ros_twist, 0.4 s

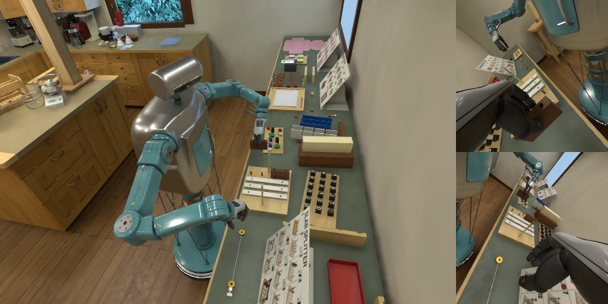R 375 -359 1072, 0 0 -100, 42 91 0, 32, tips 15 23 125, 21 71 126, 4 70 125. L 359 217 999, 0 -1 -100, -7 100 -1, 14, tips 15 -29 124, 22 -58 125, 3 -58 125. Base. Camera 566 -921 1893, -25 73 -63, 96 25 -9

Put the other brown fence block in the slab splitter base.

right_twist: {linear: {x: 0.000, y: 0.000, z: 0.000}, angular: {x: 0.00, y: 0.00, z: 0.00}}
right_gripper: {position: 0.033}
right_thumb: {thumb_x: 0.000, thumb_y: 0.000, thumb_z: 0.000}
right_index: {index_x: 0.000, index_y: 0.000, index_z: 0.000}
right_middle: {middle_x: 0.000, middle_y: 0.000, middle_z: 0.000}
left_twist: {linear: {x: -0.013, y: -0.139, z: -0.019}, angular: {x: 0.00, y: 0.00, z: -0.22}}
left_gripper: {position: 0.000}
left_thumb: {thumb_x: 0.000, thumb_y: 0.000, thumb_z: 0.000}
left_index: {index_x: 0.000, index_y: 0.000, index_z: 0.000}
left_middle: {middle_x: 0.000, middle_y: 0.000, middle_z: 0.000}
cmd_vel: {linear: {x: 0.000, y: 0.000}, angular: {z: 0.000}}
